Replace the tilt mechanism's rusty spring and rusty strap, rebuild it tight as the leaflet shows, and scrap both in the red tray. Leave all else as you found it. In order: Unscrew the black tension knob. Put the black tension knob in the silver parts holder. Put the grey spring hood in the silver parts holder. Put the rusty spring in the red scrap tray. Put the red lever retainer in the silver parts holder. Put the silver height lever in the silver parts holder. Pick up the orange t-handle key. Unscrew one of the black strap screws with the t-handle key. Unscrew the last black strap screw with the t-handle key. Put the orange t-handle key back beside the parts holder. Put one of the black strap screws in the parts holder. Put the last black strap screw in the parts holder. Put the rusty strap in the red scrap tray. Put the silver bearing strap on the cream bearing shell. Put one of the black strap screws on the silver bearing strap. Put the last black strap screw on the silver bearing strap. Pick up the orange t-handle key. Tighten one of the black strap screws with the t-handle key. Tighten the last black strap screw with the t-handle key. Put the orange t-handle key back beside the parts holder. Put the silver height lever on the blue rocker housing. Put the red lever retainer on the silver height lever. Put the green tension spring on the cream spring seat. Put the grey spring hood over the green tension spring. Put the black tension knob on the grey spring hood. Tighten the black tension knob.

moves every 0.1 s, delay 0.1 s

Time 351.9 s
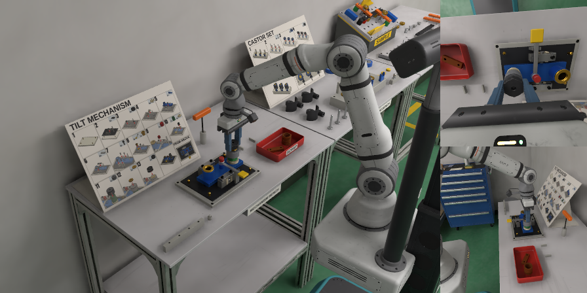C535 R510747604500600500420500440039e587646571

R499500501500558501500
R499500502500558501500
R500500502500558501500
R500500502500558501500
R500500502500556501500
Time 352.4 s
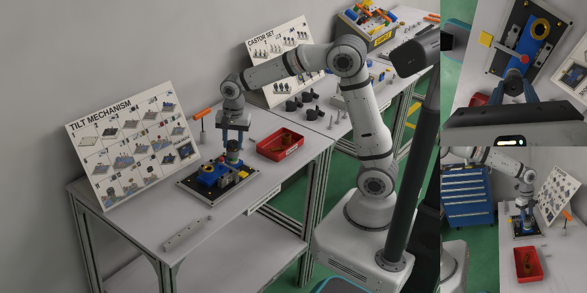C535 R510747604500600500409500541039e587646571

R500500502500541501500
R500500501500526501500
R500500501501518501500
R500500501501517500500
R500500501501517500500
